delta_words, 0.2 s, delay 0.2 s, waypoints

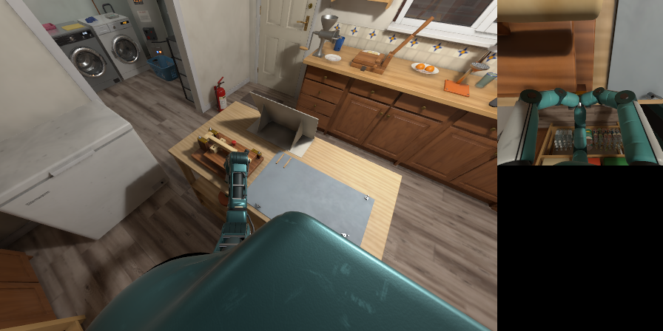R -66 722 446, 0 100 0, 37 0 -93, 8, tips 0 -11 136, 9 5 138, -14 8 136. Base. Head -53 54. Camera 791, 0 81 59, 100 0 0

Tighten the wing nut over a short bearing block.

R left 2 up 1 near 1 cw 6 close 8t500514489i479488478m520488483 B500500500
